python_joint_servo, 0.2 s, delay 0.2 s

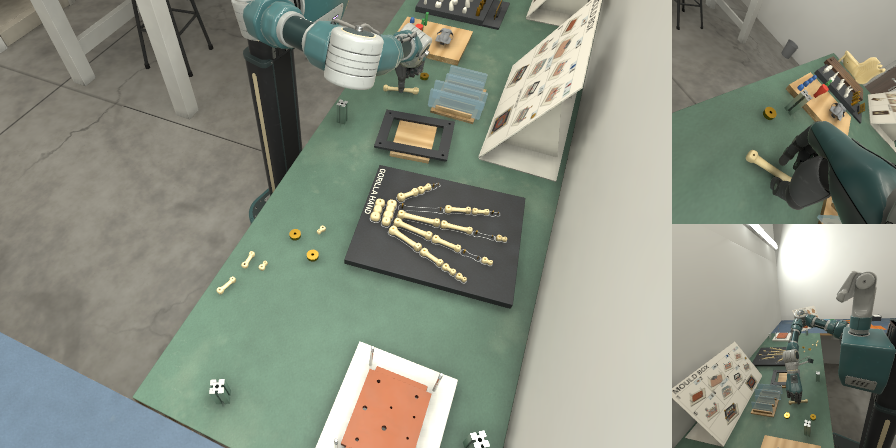R joints 102 16 -115 120 108 -32 -31, 288 130 26, 1 0 -100, -49 87 -1, 8, tips 15 30 124, 15 64 125, 7 43 75, -10 40 66, -21 39 60. Torso joints 656. Base. Camera 845 -867 877, -38 47 -80, 79 62 -1
arm.servo_j([1.775, 0.282, -2.010, 2.095, 1.891, -0.552, -0.543])
arm.gripper.move(0.008)
arm.move_thumb(0.015, 0.030, 0.124)
arm.move_index(0.015, 0.064, 0.125)
arm.move_middle(0.007, 0.043, 0.075)
arm.move_ring(-0.010, 0.040, 0.066)
arm.move_little(-0.021, 0.039, 0.060)
torso.move(0.656)
base.move(0.000, 0.000, 0.000)

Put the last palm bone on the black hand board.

arm.servo_j([1.750, 0.278, -2.032, 2.085, 1.859, -0.536, -0.543])
arm.gripper.move(0.009)
arm.move_middle(0.006, 0.043, 0.074)
arm.move_little(-0.021, 0.039, 0.059)
